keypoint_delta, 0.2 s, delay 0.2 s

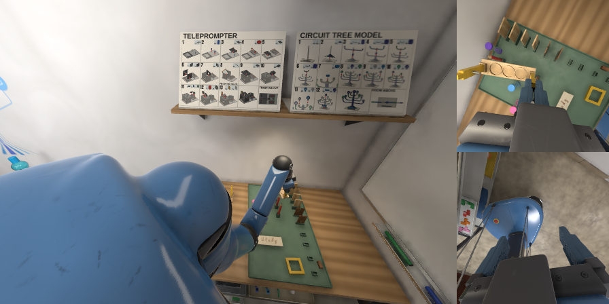R 278 763 -175, 0 100 0, 50 0 -87, 94. L 299 604 532, 34 92 21, 16 16 -97, 7. Base. Head 60 35. Camera 1640, 0 57 82, 100 0 0

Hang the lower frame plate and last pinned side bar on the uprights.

R500500500 L436507529493498527484501510 B500500500
